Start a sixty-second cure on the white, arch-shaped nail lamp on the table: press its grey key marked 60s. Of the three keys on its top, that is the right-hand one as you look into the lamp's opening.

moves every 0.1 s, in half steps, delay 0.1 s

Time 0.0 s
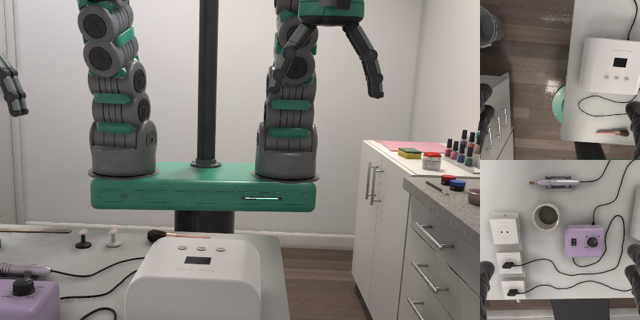C511 R403518430502600503600498503126t500425646i512574647m488574647e415429492 L533504433500600502400500500126t500575645i512426647m488426647e534427495

hold
L490508505500500498500
L475516510500500496500
L457528517502500494500
L443540520501500492500
L435548519499500490500
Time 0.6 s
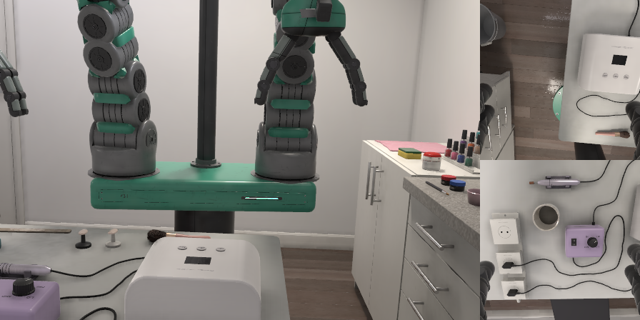C511 R403518430502600503600498503126t500425646i512574647m488574647e415429491 L526509436504600502400504500126t500575645i512426647m488426647e529427496

L433556519499500488500
L435562519499500488500
L439566516499500490500
L445574518499500490500
L449578520499500490500
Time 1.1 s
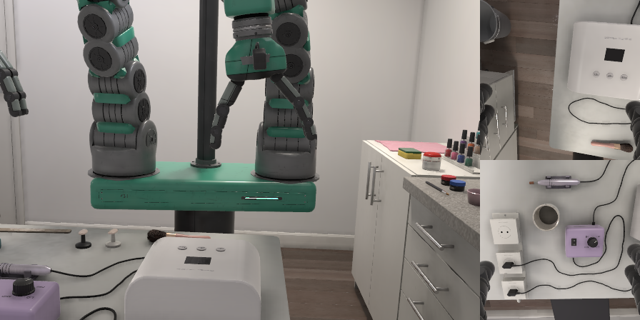C511 R403518430502600503600498503126t500425646i512574647m488574647e415429491 L509526441515599502401515500126t500575645i512426647m488426647e509434498

L459580519499500490500
L467584514499500488500
L475582510501500490500
L478574504500500494500
L486558501
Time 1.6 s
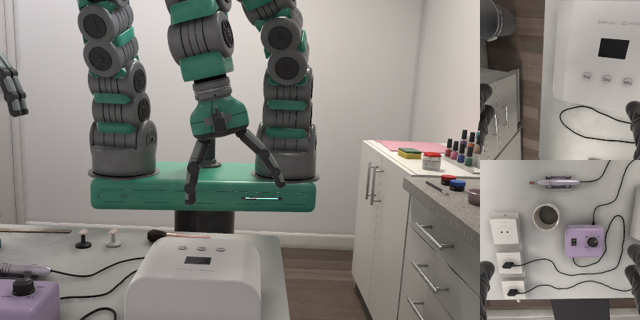C511 R403518430502600503600498503126t500425646i512574647m488574647e415429492 L498550444526597502403526500126t500575645i512426647m488426647e490449495

L492542503500500498500
L496524502
hold
hold
L502502500
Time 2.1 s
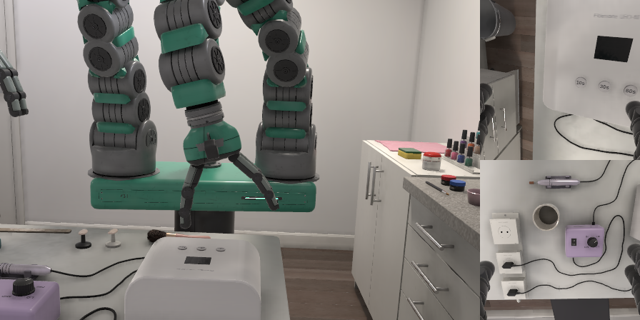C511 R403518430502600503600498503126t500425646i512574647m488574647e415429492 L497556445527596502404527500126t500575645i512426647m488426647e488453494

L502514498
L502524496
L502528498
L500528498
L500524498
